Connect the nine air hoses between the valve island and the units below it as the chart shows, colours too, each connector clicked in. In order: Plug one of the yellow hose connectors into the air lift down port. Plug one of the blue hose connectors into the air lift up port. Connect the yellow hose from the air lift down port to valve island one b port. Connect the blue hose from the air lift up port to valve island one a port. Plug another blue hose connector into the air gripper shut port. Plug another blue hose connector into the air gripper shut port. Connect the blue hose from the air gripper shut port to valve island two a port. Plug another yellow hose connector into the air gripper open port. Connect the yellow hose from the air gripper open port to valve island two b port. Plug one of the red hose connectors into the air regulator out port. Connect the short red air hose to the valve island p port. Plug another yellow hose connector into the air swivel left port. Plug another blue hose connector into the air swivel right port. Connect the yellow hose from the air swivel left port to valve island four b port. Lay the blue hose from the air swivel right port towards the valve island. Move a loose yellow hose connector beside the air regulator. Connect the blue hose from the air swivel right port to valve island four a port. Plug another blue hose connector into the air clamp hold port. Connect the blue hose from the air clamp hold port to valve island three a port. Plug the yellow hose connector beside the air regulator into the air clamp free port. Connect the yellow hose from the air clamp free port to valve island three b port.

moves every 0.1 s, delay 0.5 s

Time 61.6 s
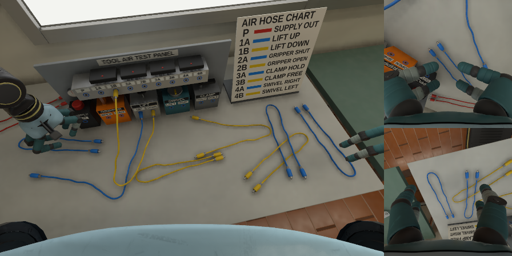C559 R612607296500600498400500499112t519434631i519566631m481566631r481434631e625561222 L406624311501600502440502420028t519522609i519478609m481478609r481522609e373552246 E500560

L470533479500482500500
L483523487
hold
hold
hold
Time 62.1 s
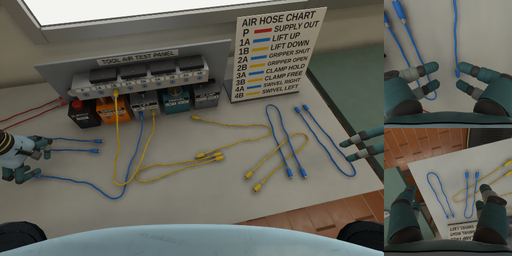C559 R612607296500600498400500499112t519434631i519566631m481566631r481434631e626561223 L383640297502600501480501402028t519522609i519478609m481478609r481522609e373551231 E500560

hold
hold
hold
L501500500
hold
